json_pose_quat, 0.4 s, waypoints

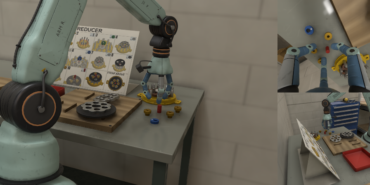R 302 -340 72, 0 0 -100, 100 9 0, 46, tips 0 -31 146, 27 16 147, -27 16 147. Base. Camera -703 -243 409, 95 -3 -31, -1 -100 6
{"arm": {"position": [0.302, -0.340, 0.072], "rotation": [0.001, -0.675, -0.738, 0.000], "gripper": 0.046, "thumb": [0.000, -0.031, 0.146], "index": [0.027, 0.016, 0.147], "middle": [-0.027, 0.016, 0.147]}, "base": [0.000, 0.000, 0.000]}

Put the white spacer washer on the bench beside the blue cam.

{"arm": {"position": [0.453, -0.361, 0.109], "rotation": [-0.001, -0.675, -0.738, -0.002]}}
